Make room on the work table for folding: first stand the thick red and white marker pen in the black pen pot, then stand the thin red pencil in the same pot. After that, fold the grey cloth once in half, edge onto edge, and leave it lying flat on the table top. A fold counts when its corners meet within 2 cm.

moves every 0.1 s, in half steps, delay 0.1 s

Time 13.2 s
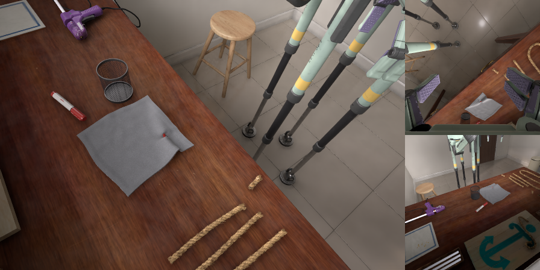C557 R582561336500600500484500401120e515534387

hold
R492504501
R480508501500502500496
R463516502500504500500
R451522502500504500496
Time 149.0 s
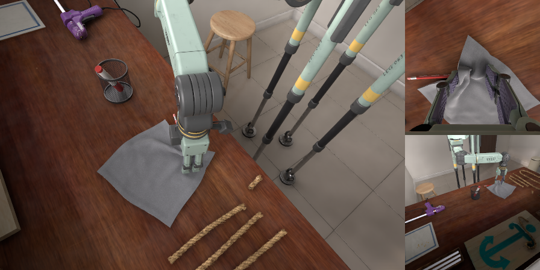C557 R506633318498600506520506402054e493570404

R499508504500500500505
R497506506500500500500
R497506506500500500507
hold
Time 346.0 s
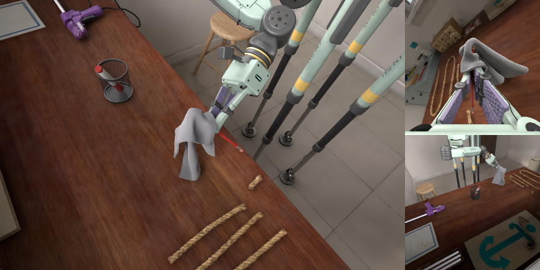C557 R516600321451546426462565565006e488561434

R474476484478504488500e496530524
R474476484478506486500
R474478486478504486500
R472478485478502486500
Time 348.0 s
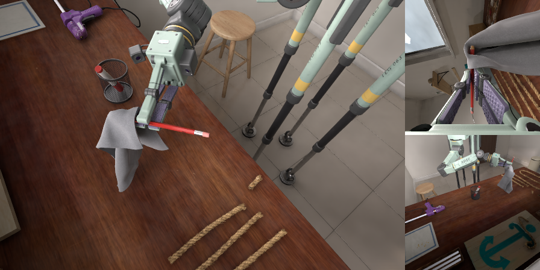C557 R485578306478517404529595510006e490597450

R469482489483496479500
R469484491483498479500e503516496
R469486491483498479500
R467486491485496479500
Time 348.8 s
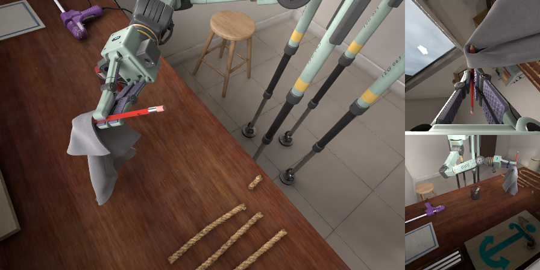C557 R472572302485501401555583493006e490602447

R492498499497500495500
hold
hold
hold
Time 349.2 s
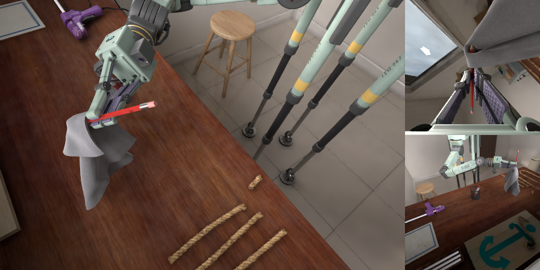C557 R471571302485500401557582491006e491602447

hold
hold
hold
hold
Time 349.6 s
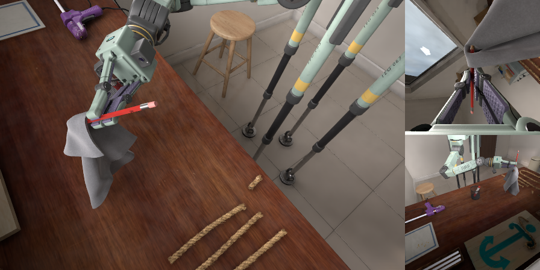C557 R471571302485500401557582491006e491602447

hold
hold
hold
hold
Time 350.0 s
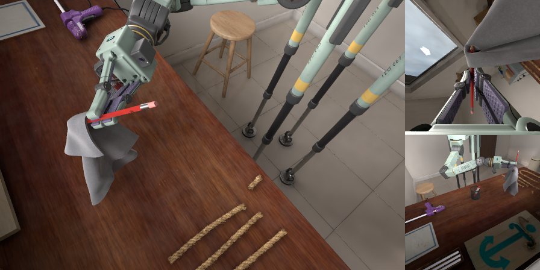C557 R471571302485500401557582491006e491602447

hold
hold
hold
hold
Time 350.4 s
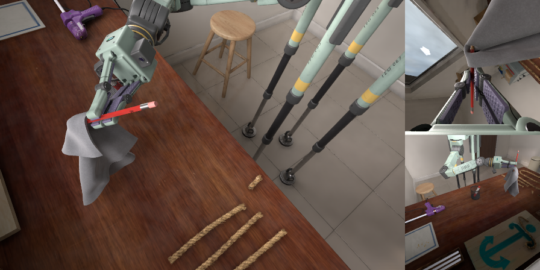C557 R471571302485500401557582491006e491602447

hold
hold
hold
hold
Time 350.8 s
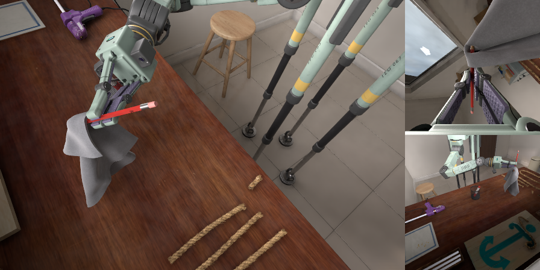C557 R471571302485500401557582491006e491602447

hold
hold
hold
hold
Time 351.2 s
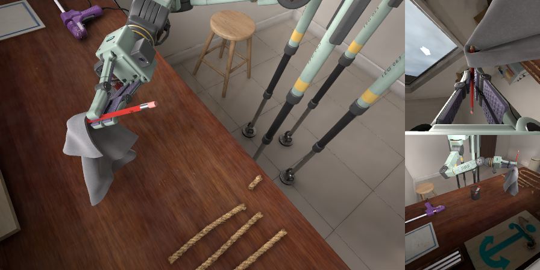C557 R471571302485500401557582491006e491602447

hold
hold
hold
hold
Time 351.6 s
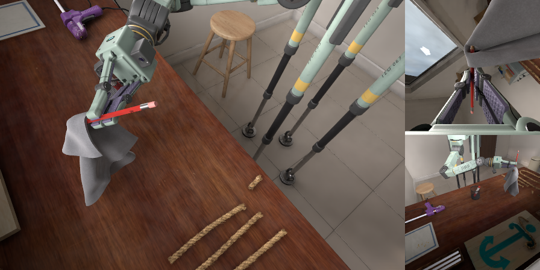C557 R471571302485500401557582491006e491602447

hold
hold
hold
hold
hold
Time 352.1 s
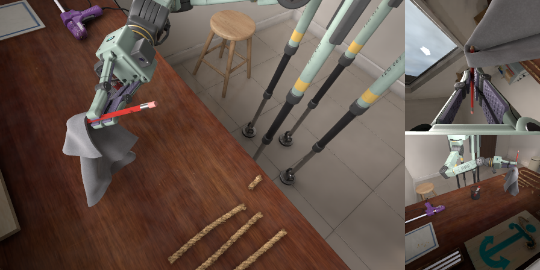C557 R471571302485500401557582491006e491602447

hold
hold
hold
hold
hold
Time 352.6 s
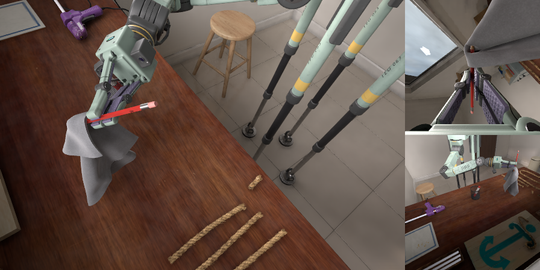C557 R471571302485500401557582491006e491602447

hold
hold
hold
hold
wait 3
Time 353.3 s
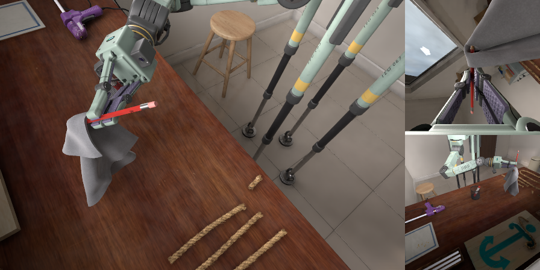C557 R471571302485500401557582491006e491602447

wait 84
R502506502
R505512505500500502500
R507518509499500504500
R508522511499500504500e508512515
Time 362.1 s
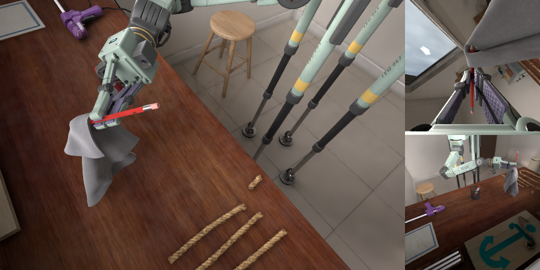C557 R472574303485500401556583491006e492605448

R512526514501500506500
R516530515501500506500
R518534515501500506500
R518532515501500508500
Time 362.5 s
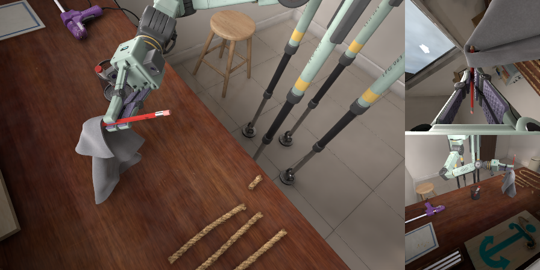C557 R475580306484500401552585491006e494610451

R520530515502498510500
R520532515502500510500
R522530516501500508500e513524518
R522530516501500508500
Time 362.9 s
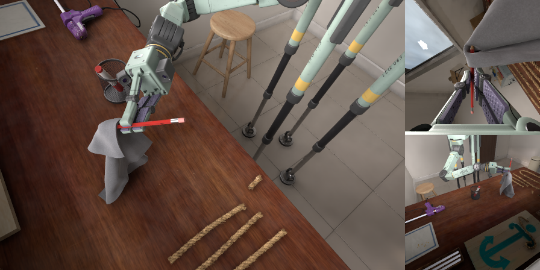C557 R480587310485499401546589492006e498616455

R522528518503500509500
R524528516503498509500
R524530514502498510500
R522528514500500510500
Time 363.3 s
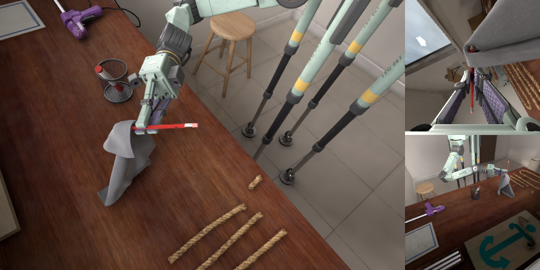C557 R485593313485500401539592494006e501621459

R522528514501500508500
R524528512503500509500
R524530512503500509500
R524530514501500508500e529534511
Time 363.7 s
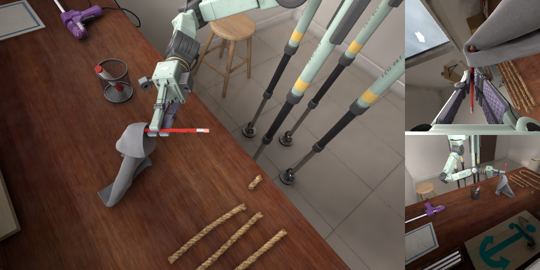C557 R490600316485500401533594495006e506628462

R522528514500500510500
R524528512502500510500
R524528512502500510500e529528511
R524524512502500510500e533532509
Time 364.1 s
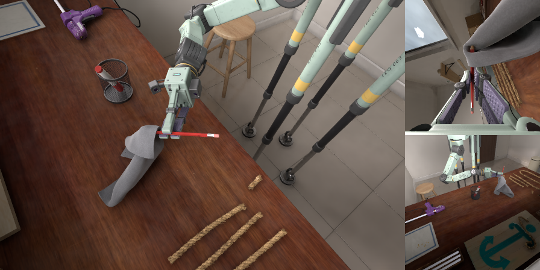C557 R495606319484499401525597495006e513635465

R515514506
hold
R500502500
hold
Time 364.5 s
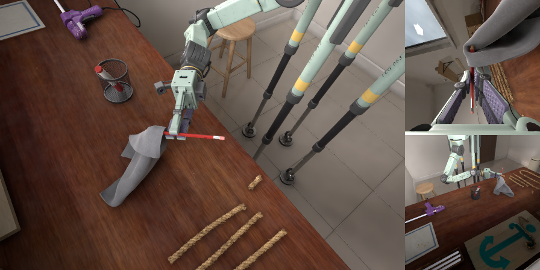C557 R497608320485500401523597496006e515637466

R500500500
hold
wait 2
R511512506499500504500e518518503
R523524510501500508500e536534506
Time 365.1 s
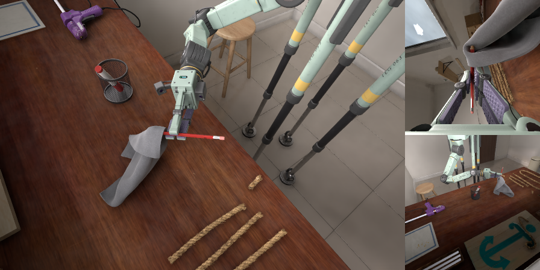C557 R498609320485500401522598496006e517638466

R526528512502500510500
R526526512502500510500e537526510
R529528511502498510500e543530509
R529528511502498510500
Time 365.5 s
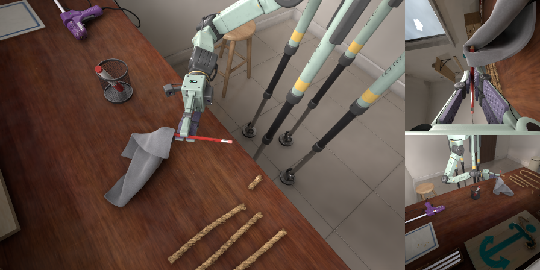C557 R504615323485500401514599498006e526646468

R529526511502500510500e543528507
R527524510501500508500e548530503
R525524508501500508500e541522506
R521520507503500509500
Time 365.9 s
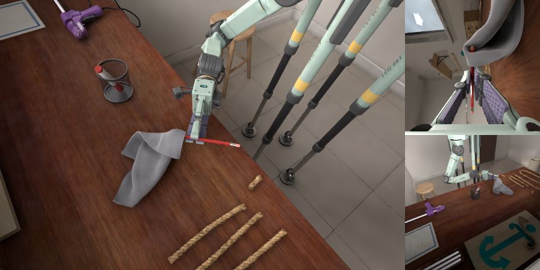C557 R510620325485499401507600498006e536651469

R517514507
R512510504501498504500
R506506503
hold
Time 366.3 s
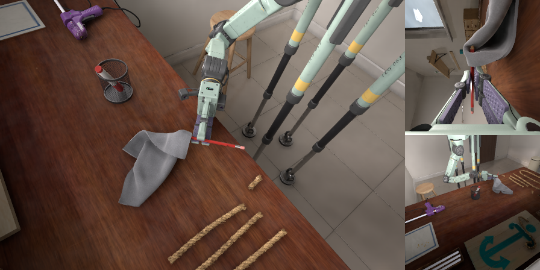C557 R513623327485500401503600499006e537651471

hold
hold
R500504500e513510494
R500506500500500500515
R500506498500500500508
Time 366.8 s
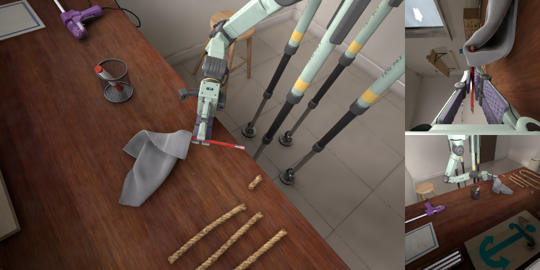C557 R513623327485500401503600499006e539652471

R500506500500500500521
hold
hold
hold
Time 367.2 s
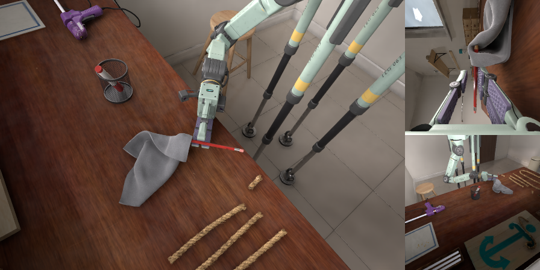C557 R513624326485500401503600499027e539652471

R500500500500500500512
hold
hold
hold
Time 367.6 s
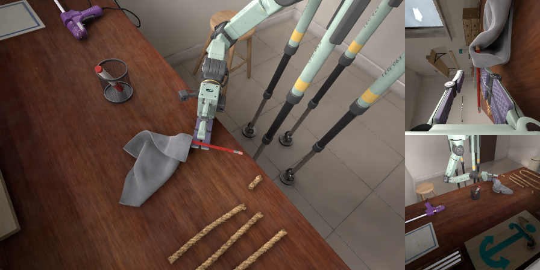C557 R513624326485500401503600499040e539652471

R500500500500500500505
R501498506
R502498514
R502498525
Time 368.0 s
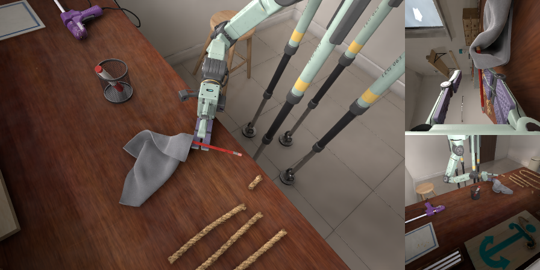C557 R513624327485500401503600499045e540652473

R504496529
R505490531
R506484529
R505478523
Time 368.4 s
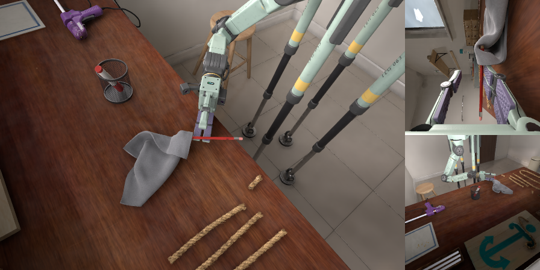C557 R514622334485500401503600499045e541649480

R502478514
R501484508
hold
hold
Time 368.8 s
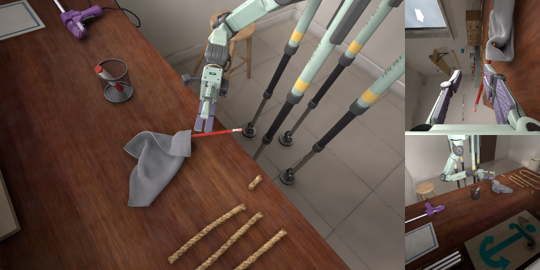C557 R514619337485500401503600499045e541648481

hold
hold
hold
hold
R498494500504500499500e492498497
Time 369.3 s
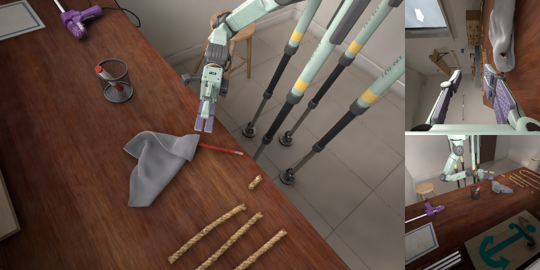C557 R514619337485500401503600499045e541648481

R498486500509500497500
R496476501512500498500
R494470501519500497500e461492478
R492466501523500497500
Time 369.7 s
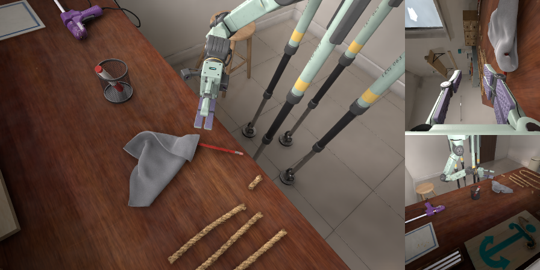C557 R513614337486510402505599509045e535647478

R490464500525500496500
R490464502527502496500
R490466502527502496500e413440472
R490468502525500496500
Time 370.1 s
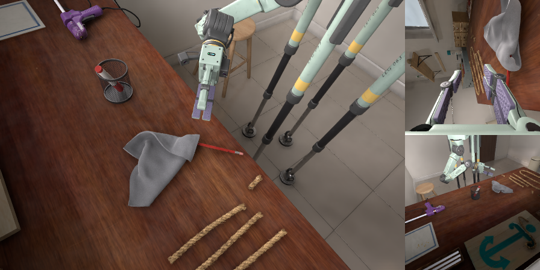C557 R511607337486530406508595529045e519637471

R488470502525500496500
R488476502527500496500
R488482502525500496500
R488486502525500496500
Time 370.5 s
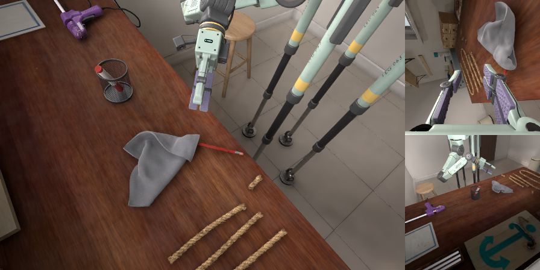C557 R509601338487548413511588547045e503620466

R488492502525502496500
R486498502525504494500
R484502501524508492500
R484502501524510492500
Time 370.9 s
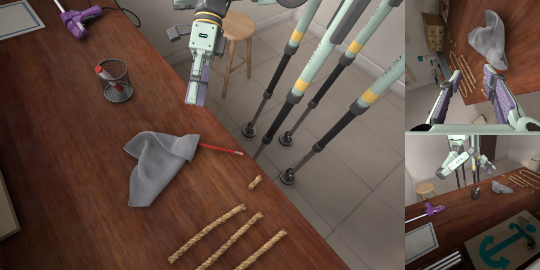C557 R505600338487564424517577562045e495606461

R482502499524510492503
R482502499524510492500
R482504497524510492500
R480504497524510492496
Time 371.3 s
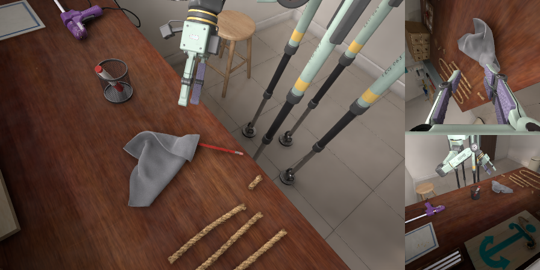C557 R502601338487577438527563573048e490595454

R479504495523510494495
R479506495523510494500
R479506493524510492500
R477506492524510492500
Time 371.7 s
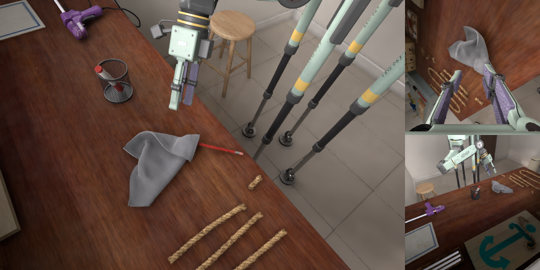C557 R497602337488588454536547580043e488586445

R477508492524510492500
R475510492524510492500
R473510490524510492500
R474512488524510492503
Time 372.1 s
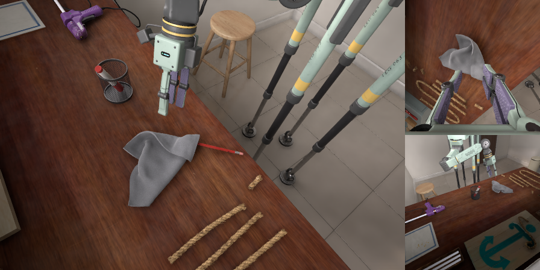C557 R491604335492595471545530584043e487579436

R476514488523510494500e503462456
R474516488523510494500
R472514487522510491495e505464456
R474516488519508493500e506458460
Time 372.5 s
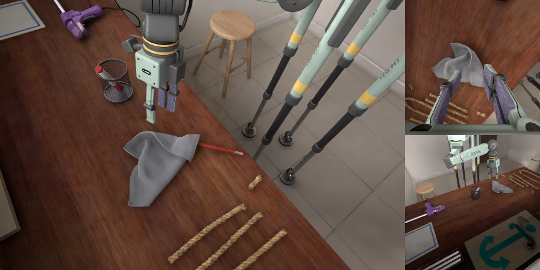C557 R486607332497599489552511584045e488572426

R479518491517506495494
R483516493513506496500e507484471
R486508496509504497500
R494502499504502499500
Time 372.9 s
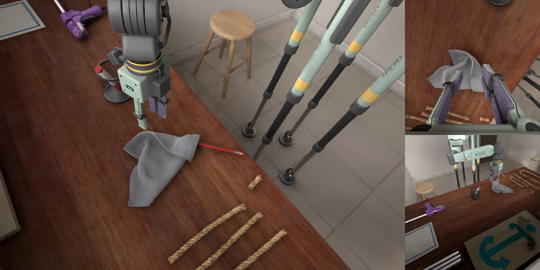C557 R482610331500600499556501583039e489567419

hold
hold
hold
R502504500500500502504
R502510500500500500503
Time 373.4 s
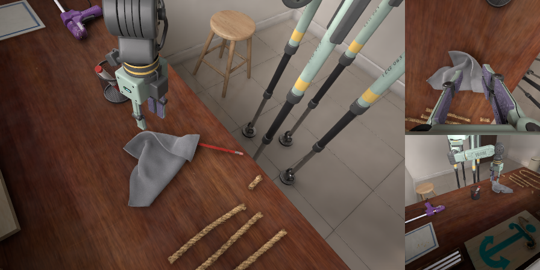C557 R482610331500600500556500583039e489567419

R504516501500500500500
R508520501
R510524502
R508524501500500500503
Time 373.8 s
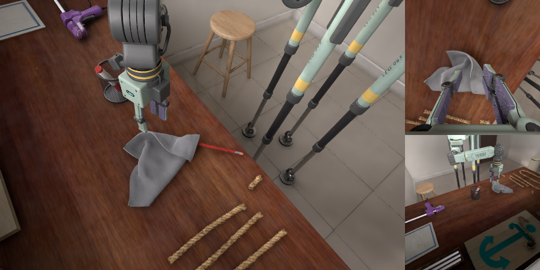C557 R483614331500600500556500583042e489569420

R508526501
R506528501500500500505
R504528501
R504528501
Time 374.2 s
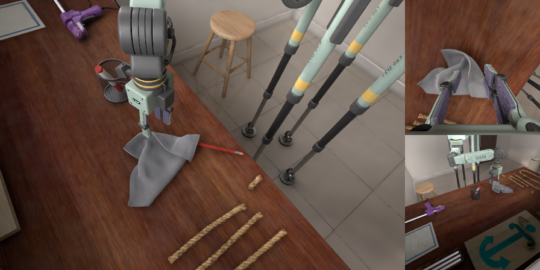C557 R484620331500600500556500583048e488572420

R502528500
R500528500
R500526500
R500522500
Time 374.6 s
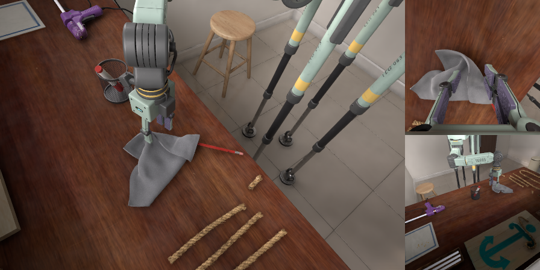C557 R485626331500600500556500583048e488575421

R500516500
R500512500
hold
hold
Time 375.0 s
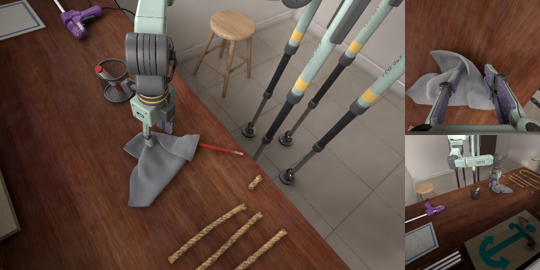C557 R485629331500600500556500583048e488576421

hold
R500500500500500500490
R500498500500500500490
R500498500500500500490
